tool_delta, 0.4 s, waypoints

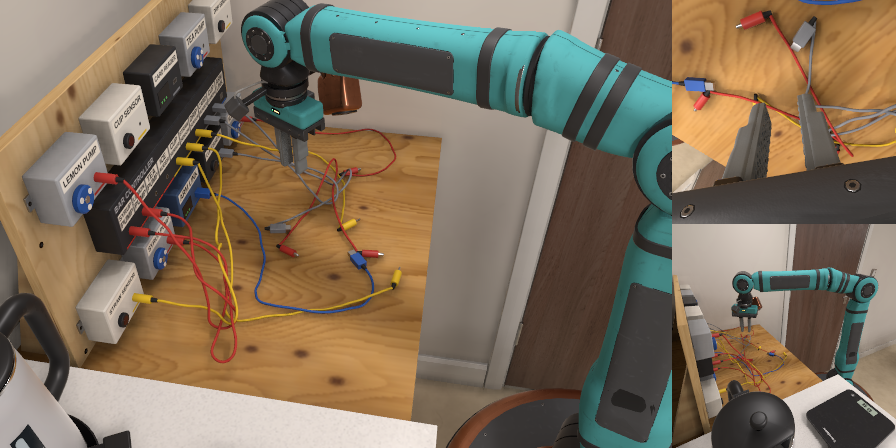R -74 583 847, 4 100 3, -74 1 68, 23. Camera 738, -1 65 76, 100 1 0

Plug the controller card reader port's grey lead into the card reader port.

R502506537499514556500
